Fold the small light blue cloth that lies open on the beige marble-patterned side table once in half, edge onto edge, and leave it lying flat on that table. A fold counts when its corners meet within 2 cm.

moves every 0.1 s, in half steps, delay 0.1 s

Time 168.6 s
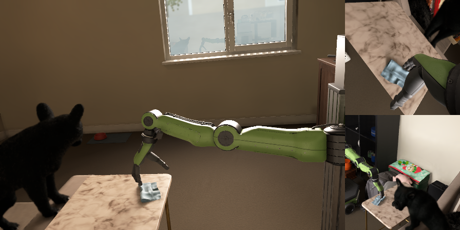C517 R468635508536593508409537482096t515487623i521605624m504606625r488606622e539593487

R500520500
R502522500498500498500
R502520500
R502518500500498498500
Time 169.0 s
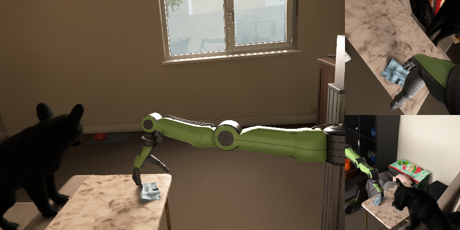C517 R468638508537593507409537481096t515487623i521605624m504606625r488606622e539593488

R500516502
R502512502
R504512501500500498500
R506508501501500496500
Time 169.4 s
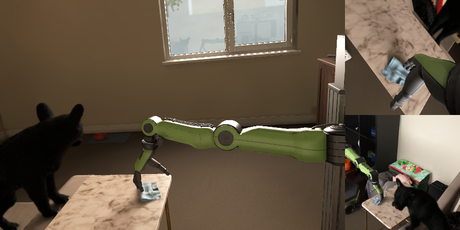C517 R468642508538592508410538481096t515487623i521605624m504606625r488606622e539593488

R510504502501500494500
R512500503501500494500
R512498503501500494500
R510498500501500494500
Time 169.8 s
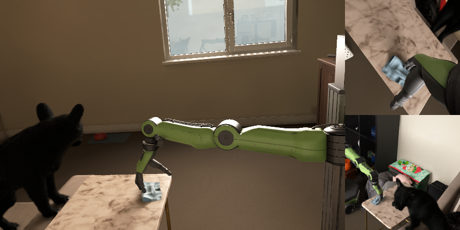C517 R470643509541591508411542481096t515487623i521605624m504606625r488606622e539592488

R510496500501500494500
hold
R502498500
hold
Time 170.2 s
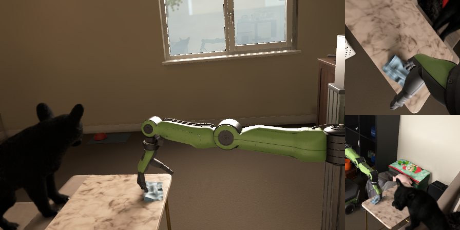C517 R472642509544589509413545481096t515487623i521605624m504606625r488606622e539592488

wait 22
R500488500502500500500
R500474500504498499500
R502466502508498500500
R505466507511498498500
R507468516511498498500
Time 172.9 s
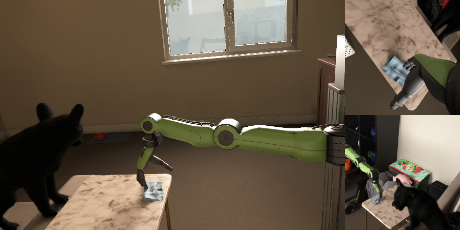C517 R472638509544589512413545482096t515487623i521605624m504606625r488606622e539591487

R509468525511498498500
R512470536513498499500
R515472540513498499500
R517476545511500498500
